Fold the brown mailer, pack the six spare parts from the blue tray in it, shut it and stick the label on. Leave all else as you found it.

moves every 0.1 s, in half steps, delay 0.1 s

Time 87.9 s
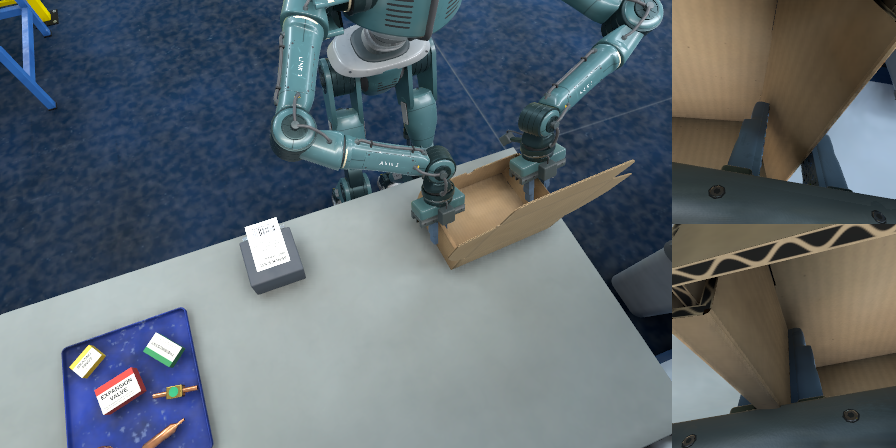C565 R556715338516590459592500538009e475648367 L618708364530588462591486538022e655642436

hold
hold
hold
hold
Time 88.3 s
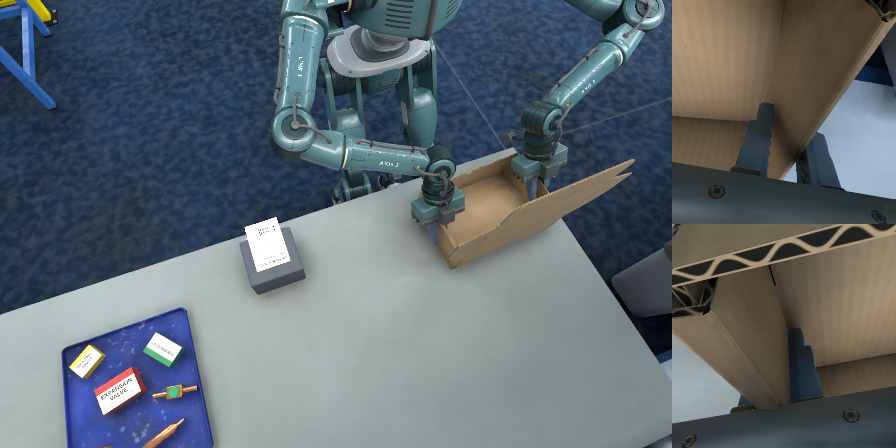C565 R557715338517590459592500538009e475648367 L619708364529588462591486538017e655642437

L506498500
L504496501
L504496501
hold
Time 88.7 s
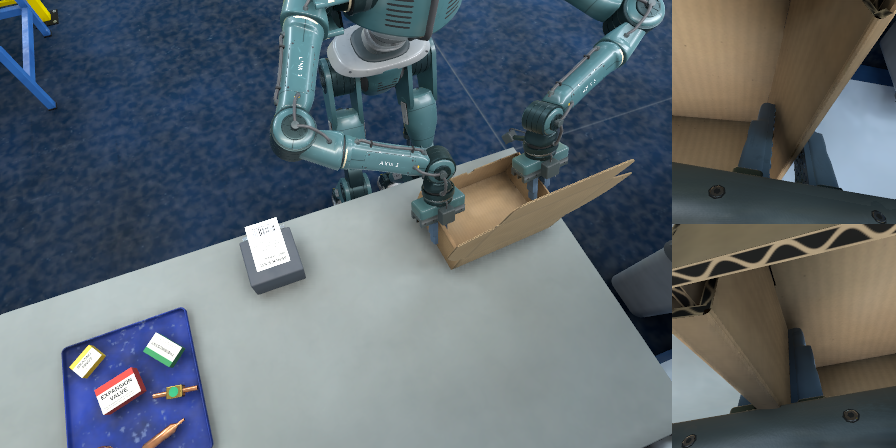C565 R557715338517590460592500538009e475648367 L619707365529588462591486538015e655642437

hold
hold
hold
L504520501501498502505
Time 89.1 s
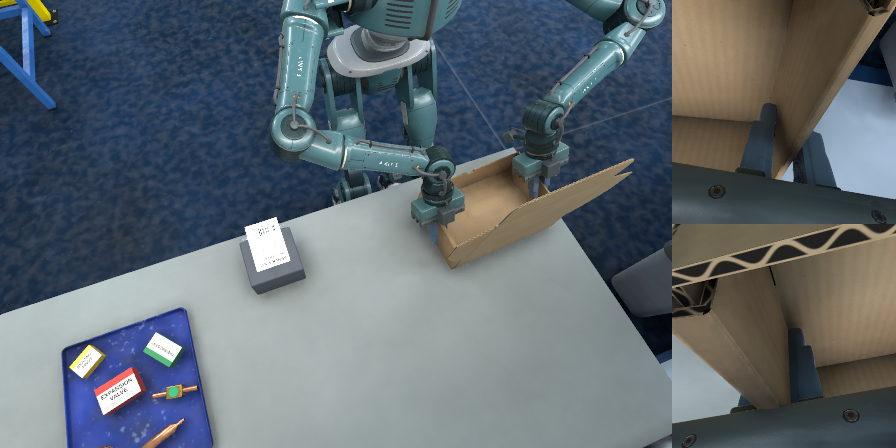C565 R557715338517590460592500538009e475648367 L619707365529588462591486538014e655642437

L504536501498498507500
L503544501
L504554501502498499500
L503554503e491516492
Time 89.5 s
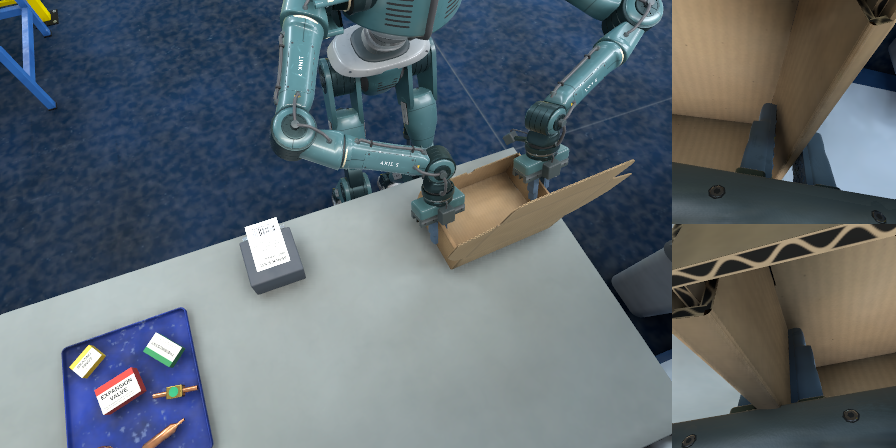C565 R556715339517590459592500538009e475648367 L619711364525588460592491539014e656644439

L501554504
L501550504
L501554504
hold
